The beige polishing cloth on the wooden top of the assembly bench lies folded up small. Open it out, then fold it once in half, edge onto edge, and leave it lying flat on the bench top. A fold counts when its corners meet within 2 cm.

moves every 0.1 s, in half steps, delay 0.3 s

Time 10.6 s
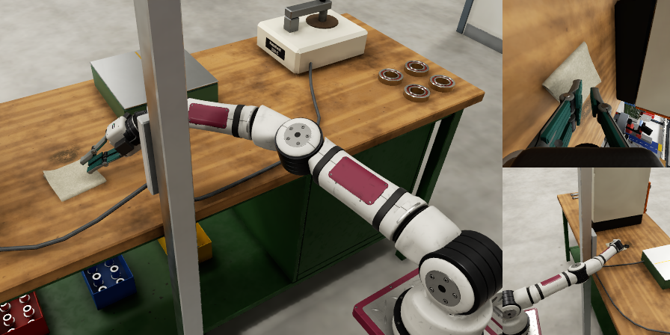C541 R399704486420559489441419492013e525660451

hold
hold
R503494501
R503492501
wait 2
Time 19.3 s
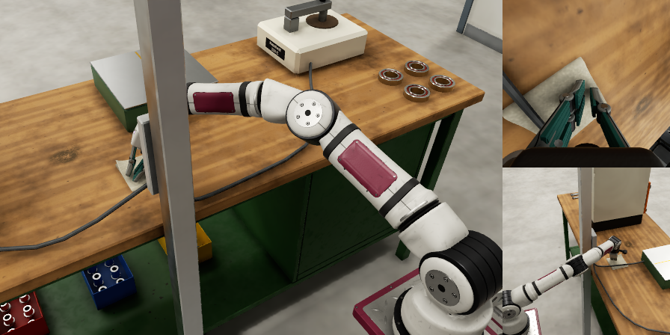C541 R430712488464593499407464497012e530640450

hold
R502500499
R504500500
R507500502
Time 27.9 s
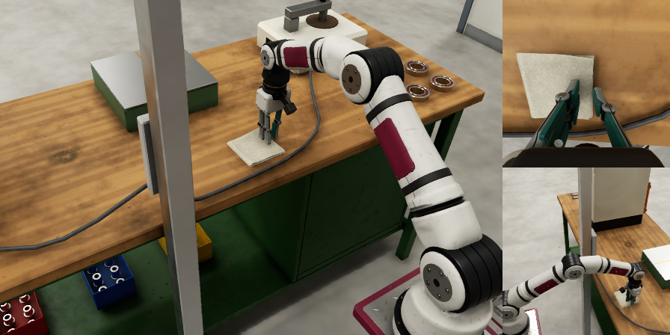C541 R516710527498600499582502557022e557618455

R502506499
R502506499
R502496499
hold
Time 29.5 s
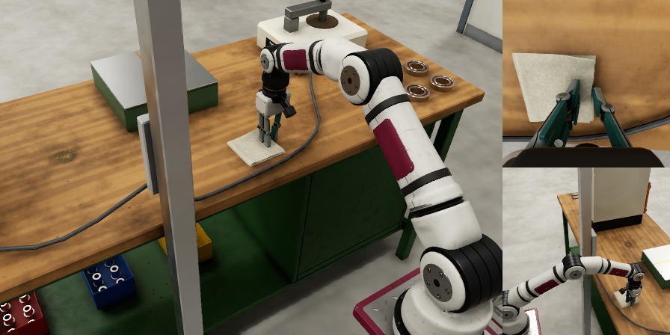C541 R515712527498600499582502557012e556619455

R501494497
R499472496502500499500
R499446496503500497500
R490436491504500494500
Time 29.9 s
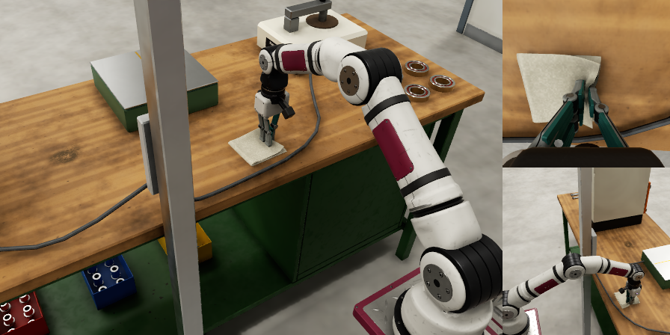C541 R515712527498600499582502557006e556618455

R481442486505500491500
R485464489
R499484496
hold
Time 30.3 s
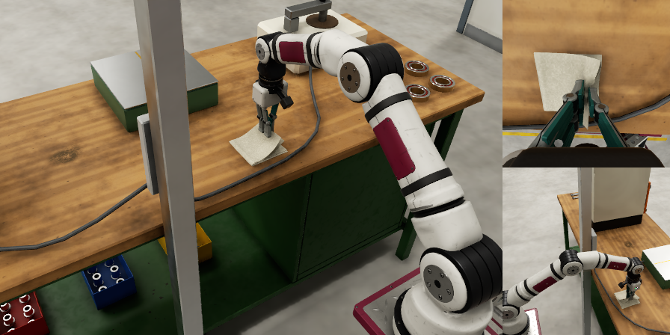C541 R512701525502600502582497557006e554614450

hold
hold
R476468482505500491500
R447442463512500482500
R426446450515500479500
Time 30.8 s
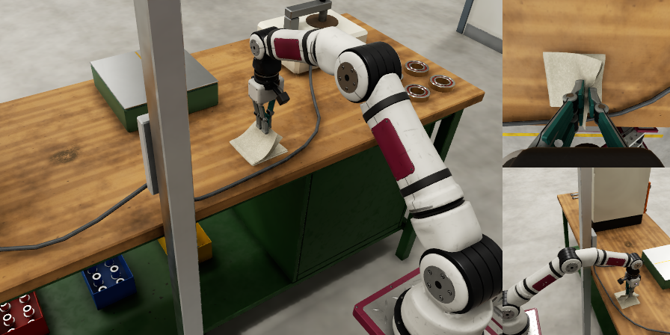C541 R512699524503600502582496557006e553613450

R426466448515502477500
R418488444515500477500
R418506444515500477500
R426528448512500482500
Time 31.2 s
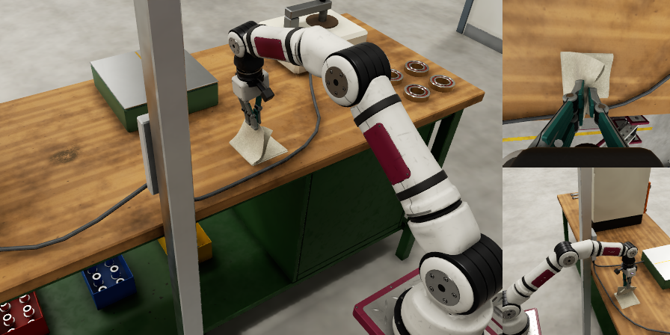C541 R500690517515598511581481555006e540611440

R432546452508500488500
R447560463500500500500
R459570471492500512500
R478564483491500514500
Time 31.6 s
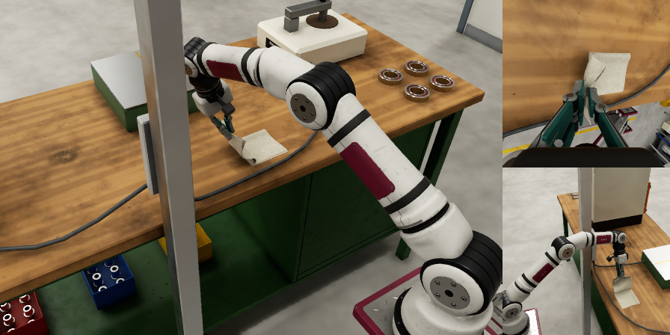C541 R481695504531593521577463552006e525620432

R490556491493500514500
R497530497495500510500
R502506499
hold
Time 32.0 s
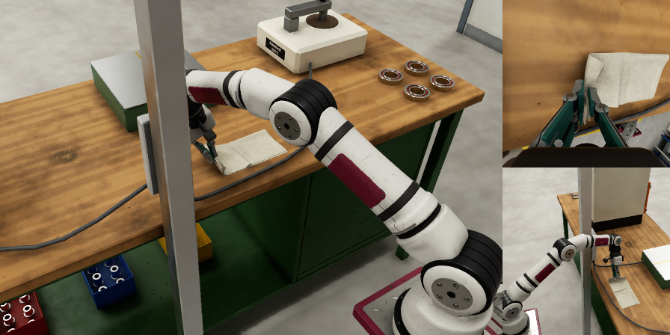C541 R474710499523596516579472554006e523625433

hold
hold
hold
hold
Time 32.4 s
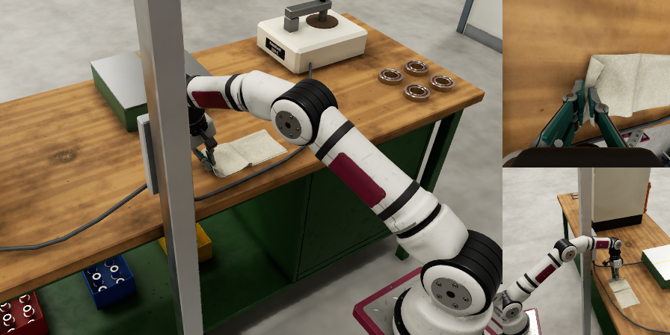C541 R474712499521597515580474554006e523625434

R503496501
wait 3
R502494499500500500514
hold
R501494497
R501492497e507498506
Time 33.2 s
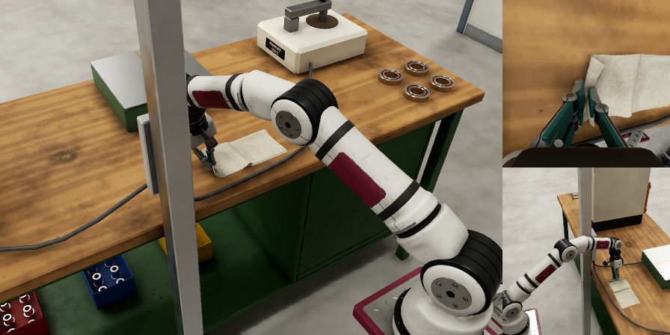C541 R474711500521597515580474554006e523625434

R501490497e507498506
R501482497e502496499
R495456493
R496432489499498503500
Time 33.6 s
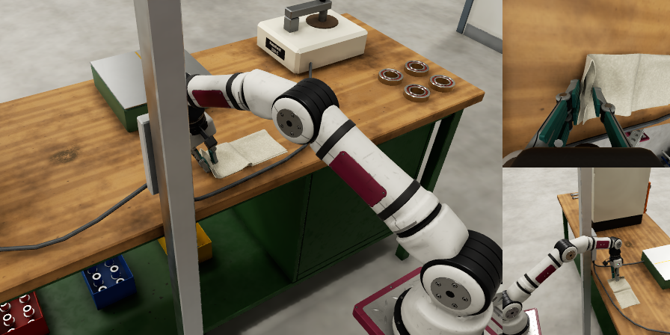C541 R474710499522597515580474554021e524625435

R512444482491492510500
R532472477484488519500
R546490475478484526500
R546500475478484526500
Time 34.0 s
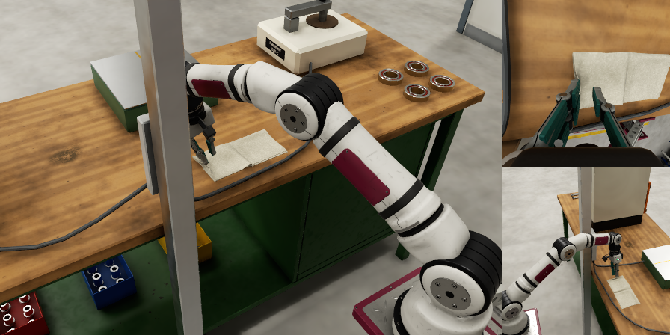C541 R474701497518598513579478557021e527619433

R533500485486490519500
hold
R503496497
hold
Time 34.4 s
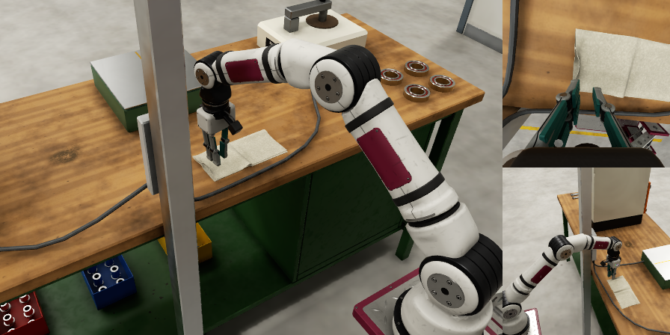C541 R482700493500600500575499566021e541607436

R507496502500504500500
R521498511500526500500
R539500521500550500500
R547500527500560500500
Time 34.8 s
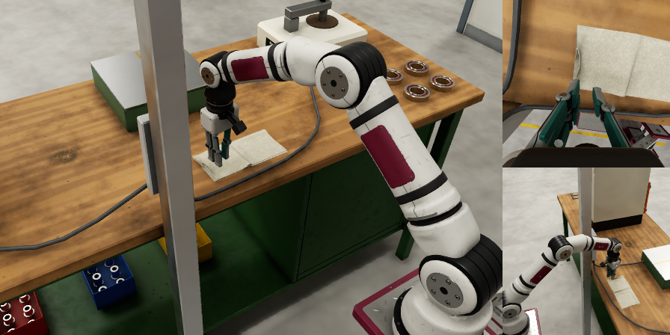C541 R482700492500600500575500566021e542607436

R550500528501562502500
R547500527501562502500
R547500527500564500500
R550500528500564500500
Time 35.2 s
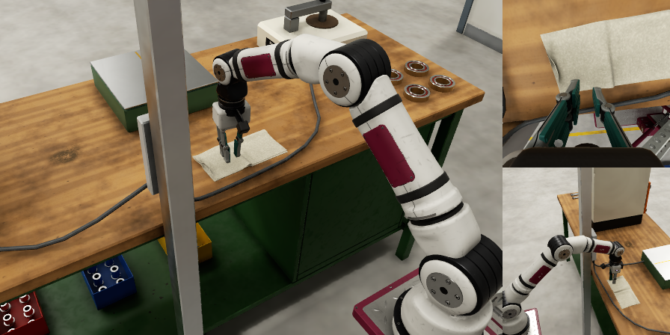C541 R493701499499600500597501523021e544605436

R550500528501562502500
R547500527501562502500e514496507
R547500527500562500500
R550500528500562500500
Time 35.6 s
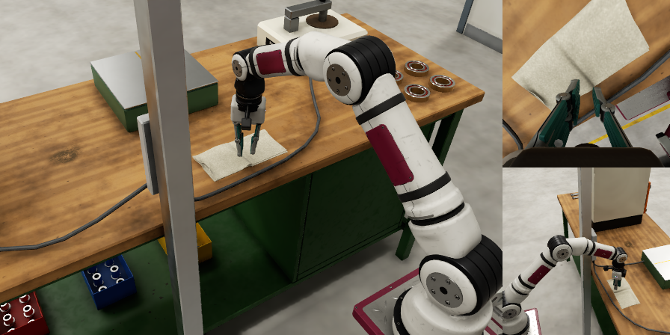C541 R502702504499600501598501480021e546604436

R546502525501560502500
R547502527501562502500
R544506525500558500500
R529520514500536500500
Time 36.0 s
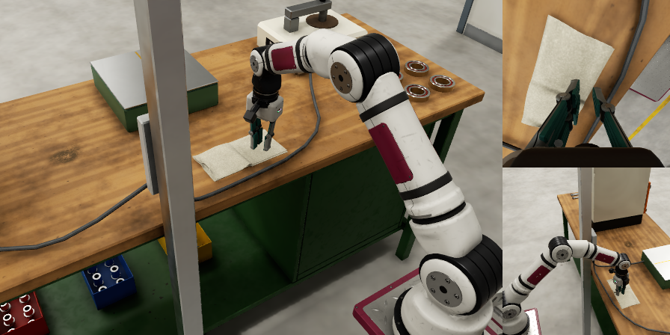C541 R513703511499600502574502433021e547604437

R515532505500516500500
R507524502
hold
hold
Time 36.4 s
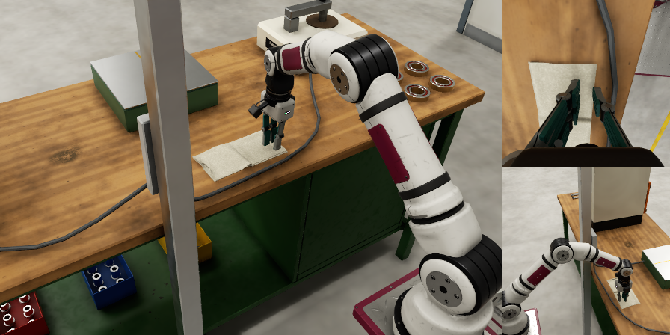C541 R518708514499600502556502417021e547606440

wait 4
R501498497
hold
hold
hold
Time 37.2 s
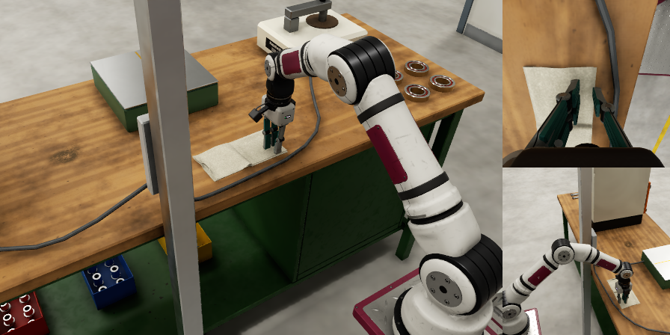C541 R518709514499600502556502417021e547607440

hold
R503502497501500502500
R503506497
R504506499
R502506499
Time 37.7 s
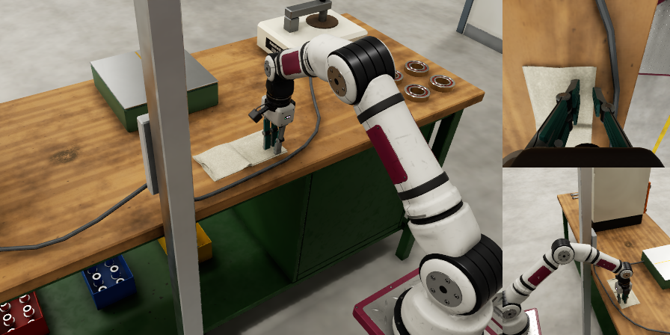C541 R518709514499600502556502417021e547606440

R502506499
R501506497
R501508497
R502508499
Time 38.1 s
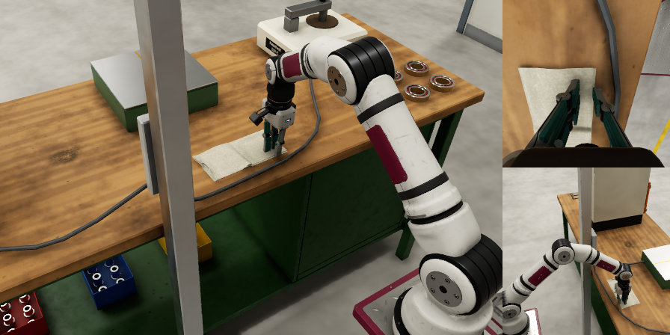C541 R519711514499600502556502417021e547607440

R502496499
hold
hold
hold
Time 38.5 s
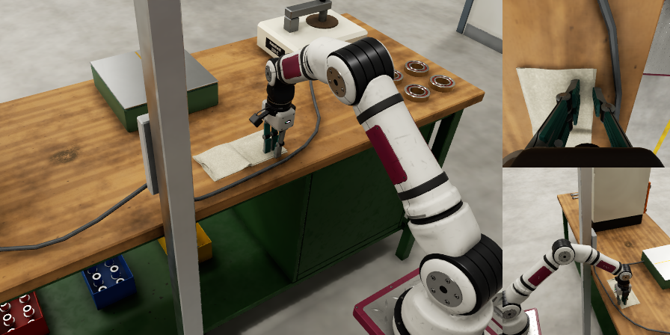C541 R518712514499600502556502417021e546607440

hold
hold
R501500497
hold
R502500499
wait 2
R502500499500500500490
R500500500500500500490
R501500502501500502490
R501498502501500502495
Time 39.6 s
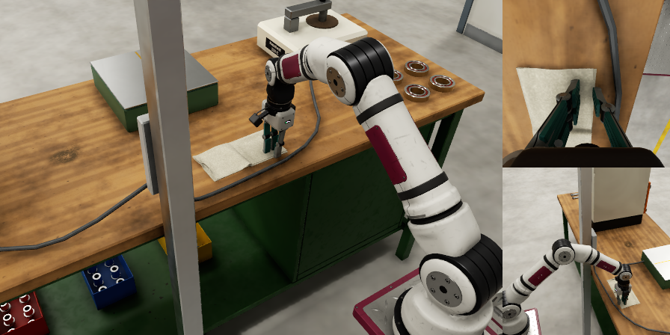C541 R518712514499600502556502417020e546607440

R501498502500500500495
R499494503
R500474500
R500452500
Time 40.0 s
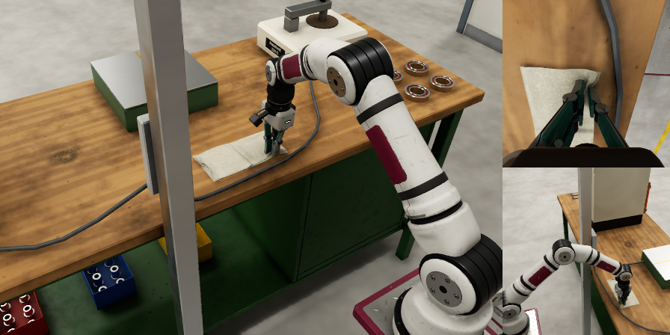C541 R518712515498600502556503417003e546608441

R497442508
R494448513
R497468510
hold
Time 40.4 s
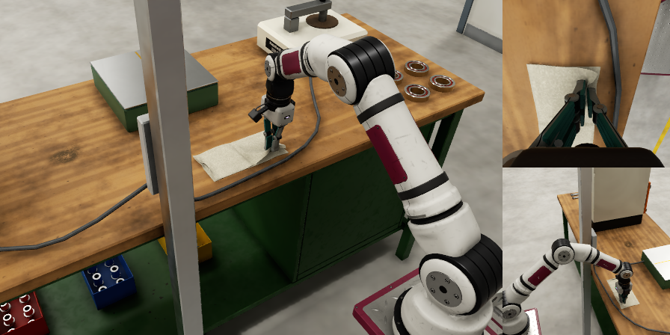C541 R517704515498600502556503417003e547606439

hold
hold
R487472516
R475448536
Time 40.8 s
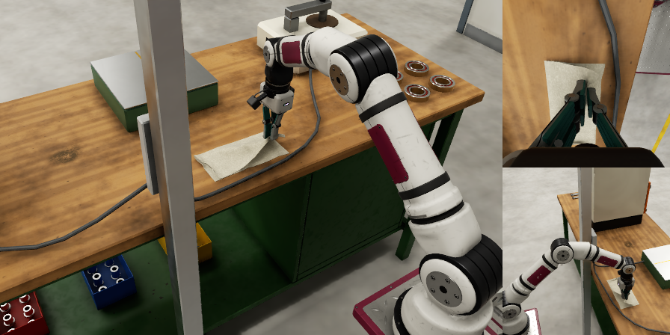C541 R517701517498600502556503417003e547606439

R470446549503500501500
R469458553506500504500
R465468559509500507500
R464478561512500508500
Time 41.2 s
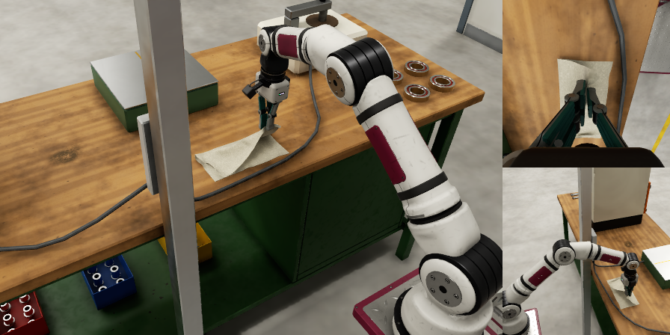C541 R511692525498600504556504417003e546610443

R460492563514500509500
R460504563516500509500
R462518562516500509500
R463528560517500510500
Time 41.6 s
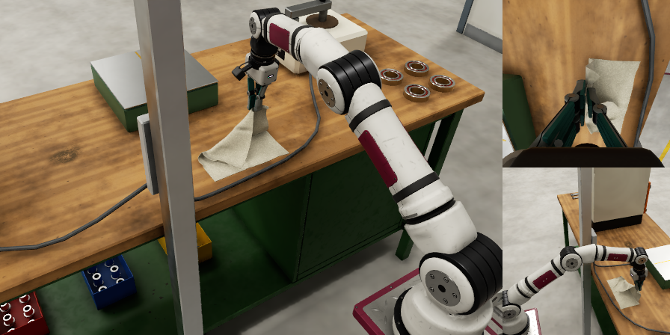C541 R503689537493599511555513418003e544621450

R467540554517500510500
R475546544515500511500
R484530526509502507500
hold
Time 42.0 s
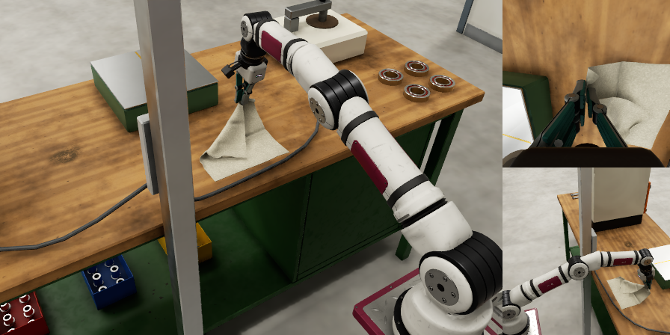C541 R494697551486596523554527420003e543636457

R501496502503500501500
hold
hold
hold
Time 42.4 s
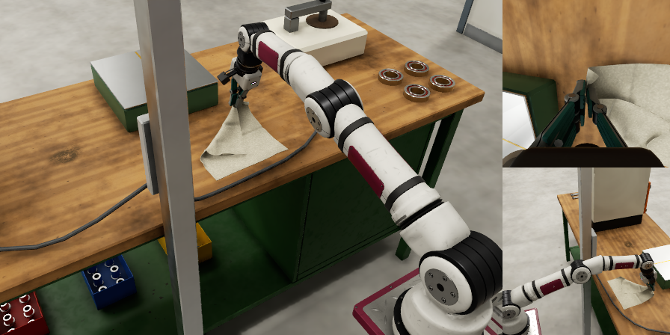C541 R493699553484595526553531421003e542639458

hold
R502498499503500501500
R498510505505500502500
R493522514507500506500
R493530516506500504500
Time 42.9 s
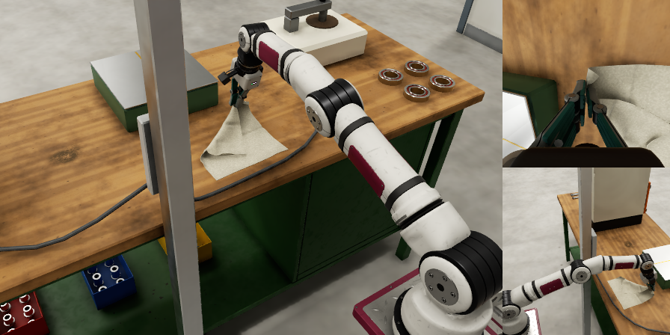C541 R493700553484595527553531421003e542638458

R496530512505500502500
R497532508
R500528504
R501512502
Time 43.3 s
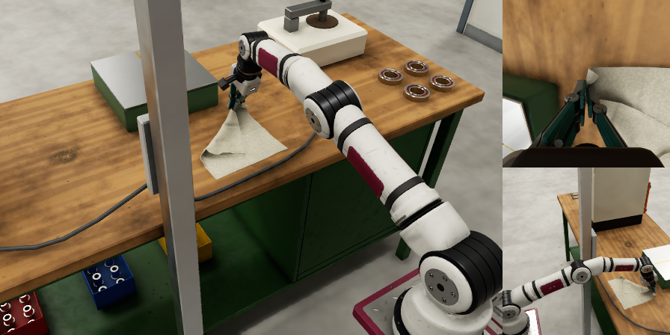C541 R491706556481593531552536422003e541641459

R502502499
hold
hold
R501494497500500500517
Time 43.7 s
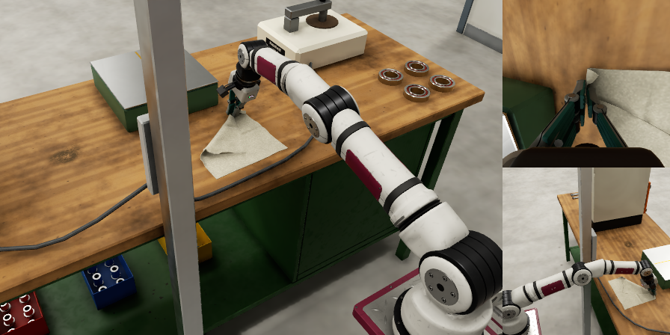C541 R491711557481593531552536423003e541644459

hold
R504492499
R504492499
R503490497
R504484494
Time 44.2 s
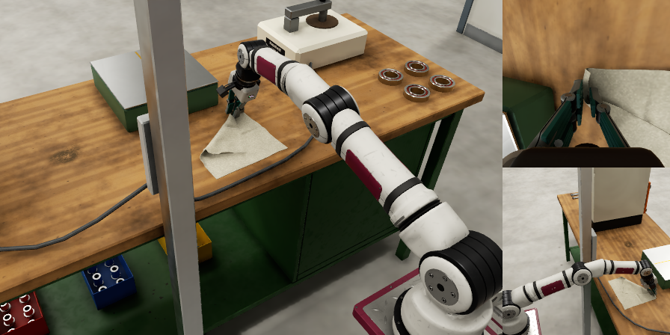C541 R491710557481593531552536423020e541644459

R509456484
R516432470500498500500
R520436447491494493500
R520458425479490485500
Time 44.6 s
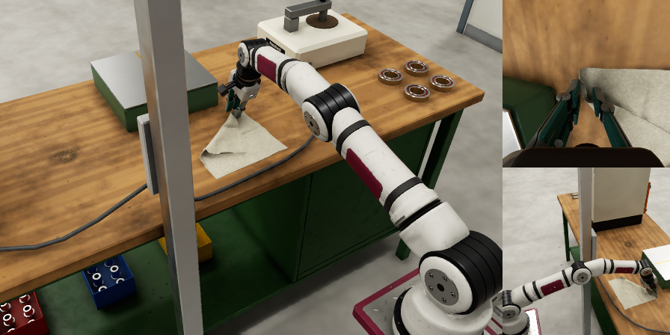C541 R491708556481593531552536423020e541638457

R518476415474488482500
R519482413471488481500
R519486411470488479500
R518488415473488481500
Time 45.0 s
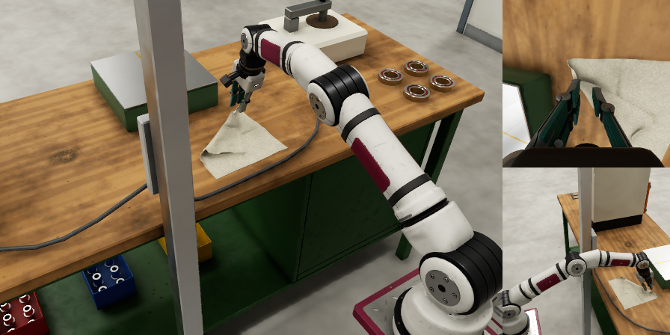C541 R495697543486597521558525423020e542625451

R514490447482492488500
R505494481
hold
R502498499
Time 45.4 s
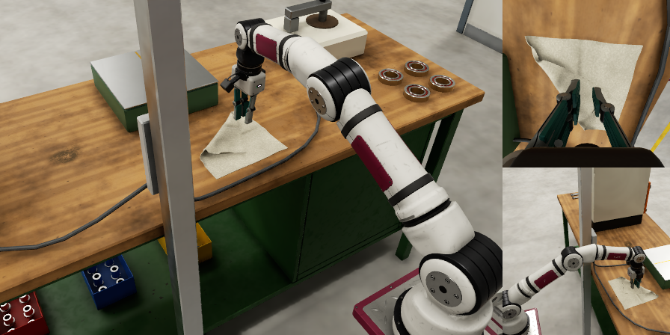C541 R499694526498600502567503425020e540620447

hold
hold
R499518475500486500500
R496540452503472501500
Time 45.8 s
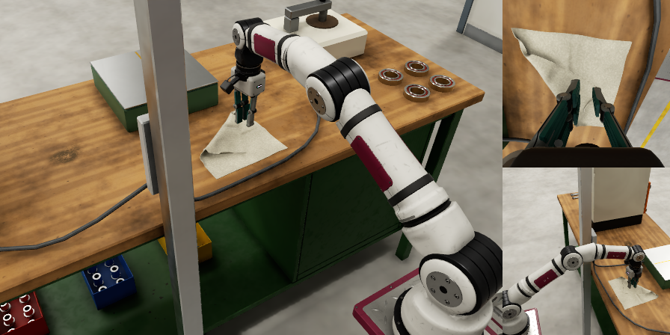C541 R499694525499600500567500426020e540621447

R497546448503470501500
R499540460503476501500
R500536478503486501500e503492497
R501532491
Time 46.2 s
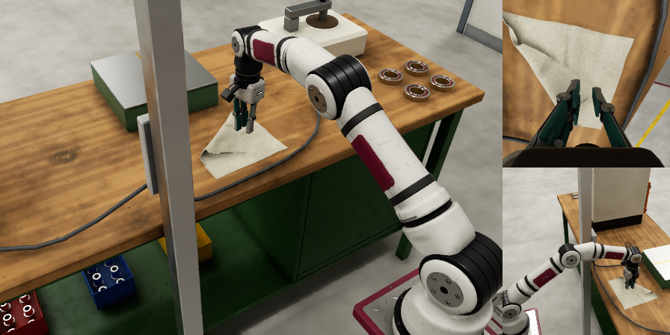C541 R498701517499600501578501437020e539615442

R504516499
R502502499
R502496499
hold
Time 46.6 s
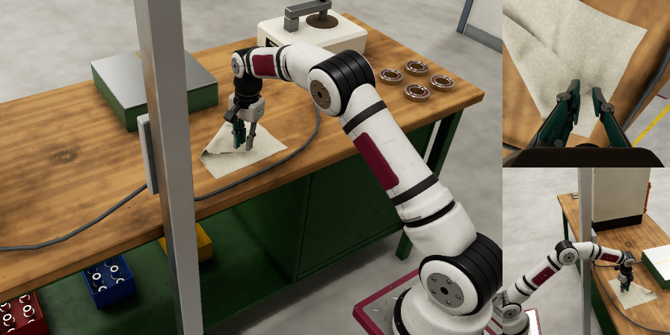C541 R498709514498600502582502442020e539615442

hold
R500500500
R497502503498500501500
R497504503
R499504503
R498502501
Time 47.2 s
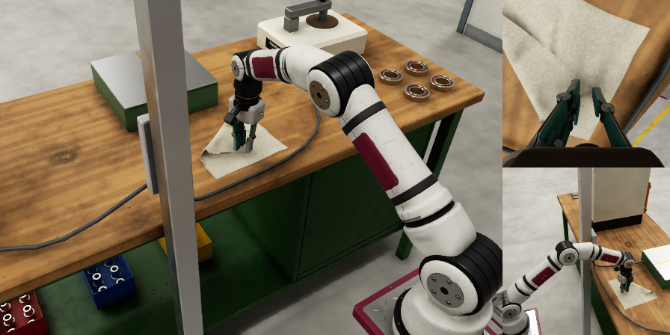C541 R497709515498600501581502442020e539616442

R500504500
R502506499
R502508499
R502506499
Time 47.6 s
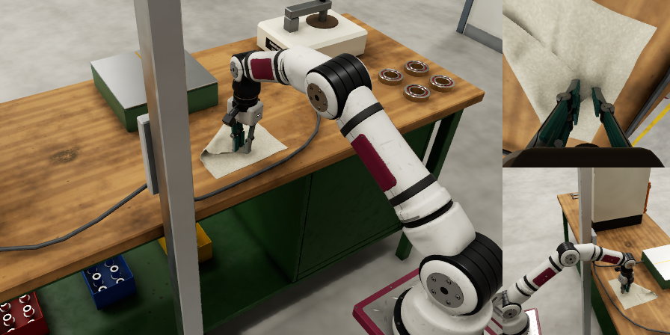C541 R497711515498600501581502442020e539617443

R502496499
hold
hold
hold
hold
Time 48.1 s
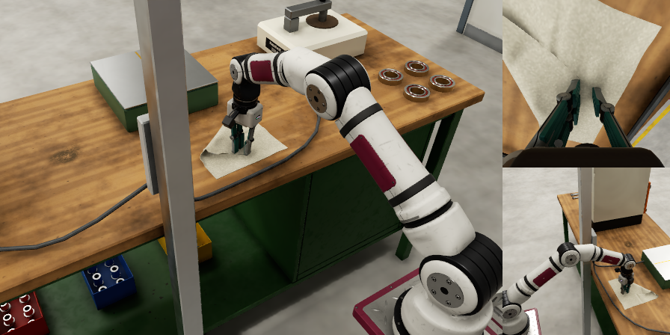C541 R497712515498600501581502442020e538618443

hold
R502500499
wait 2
R502500499500500500490
R500500500500500500490
R500500500500500500492
R500498500500500500495
R498498501
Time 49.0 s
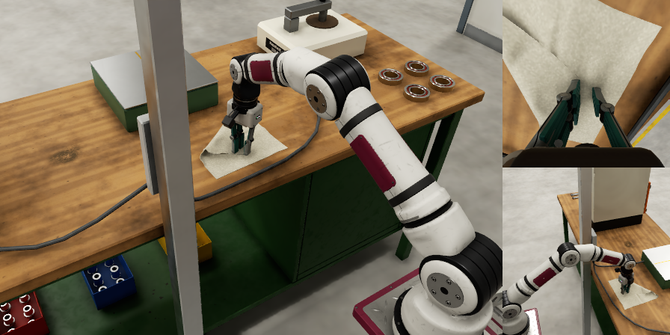C541 R497712516498600501581502442009e538618444

R498494501
R500476500
R500456500
R493448503
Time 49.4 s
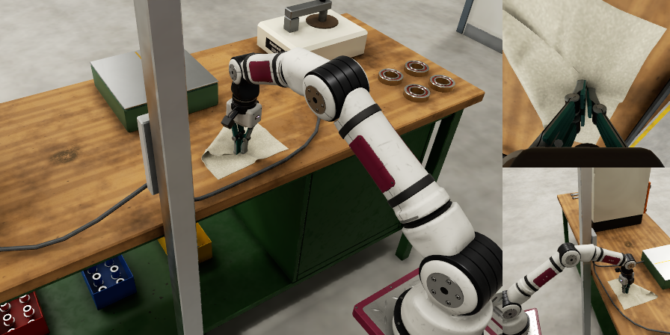C541 R496712516498600501581502442002e538619444

R486456503
R491472504
hold
hold
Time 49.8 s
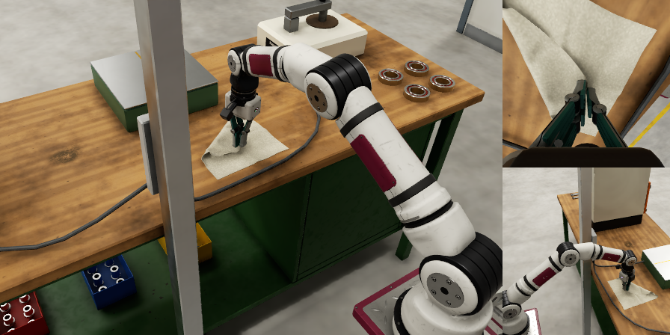C541 R494704516498600501581502442002e538617443

hold
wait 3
R479470506504496505500
R455448516509490507500
R440446522514486509500
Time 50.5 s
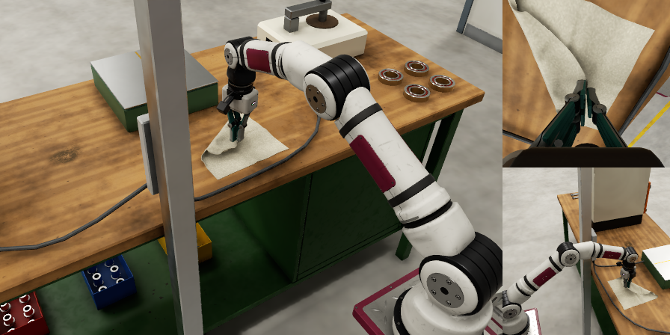C541 R494702517498600501581502442002e538617443

R434462524520482512500
R427472527520480513500
R425484528520482512500
R424500532520482513500
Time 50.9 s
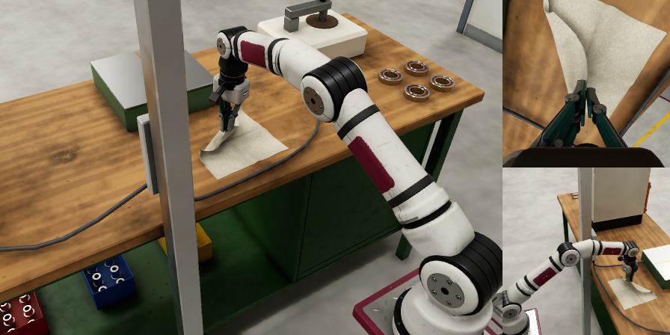C541 R483693521492599509586511449002e536620443

R427512533520482513500
R431524532523480515500
R436536528523480515500
R447546523518484512500
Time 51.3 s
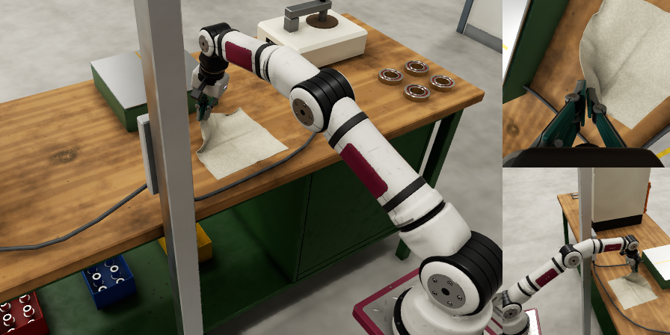C541 R466692527481596521590525465002e531630445

R456554519514488509500
R471556514
R486548508
R497528503501500502500
